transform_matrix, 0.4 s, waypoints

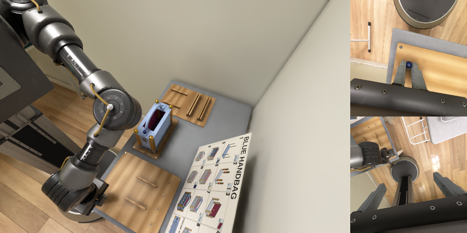R 336 -154 456, 0 0 -100, 0 -100 0, 110. L 390 -13 13, 0 0 -100, -12 99 0, 14. Camera 676 56 735, -29 50 -82, 85 53 2
right matrix: 1.000 -0.001 0.000 0.336 -0.001 -1.000 0.000 -0.154 0.000 0.000 -1.000 0.456; gripper: 0.110
left matrix: -0.993 -0.119 0.000 0.390 -0.119 0.993 -0.002 -0.013 0.001 -0.002 -1.000 0.013; gripper: 0.014

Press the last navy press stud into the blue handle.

right matrix: 1.000 -0.002 0.000 0.336 -0.002 -1.000 0.000 -0.154 0.000 0.000 -1.000 0.456
left matrix: -0.856 -0.517 0.001 0.388 -0.517 0.856 -0.001 0.087 0.000 -0.001 -1.000 0.098; gripper: 0.000
